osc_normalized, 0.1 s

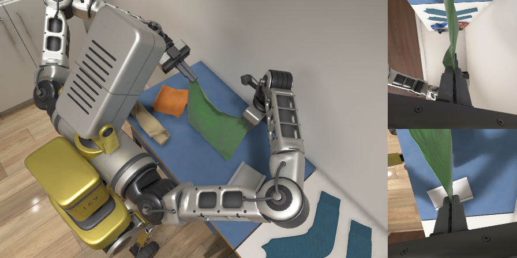R 410 -246 1107, 0 5 -100, 100 -1 0, 2. L 411 -1 1120, 0 -96 -28, 95 -9 30, 2. Base. Camera -84 -361 1789, 45 28 -85, 67 -73 11

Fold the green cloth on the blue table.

[0.000, 0.000, 0.000, 0.000, 0.000, 0.000, 0.99, 0.000, 0.000, 0.000, 0.000, 0.000, 0.000, 0.94, 0.000, 0.000, 0.000]
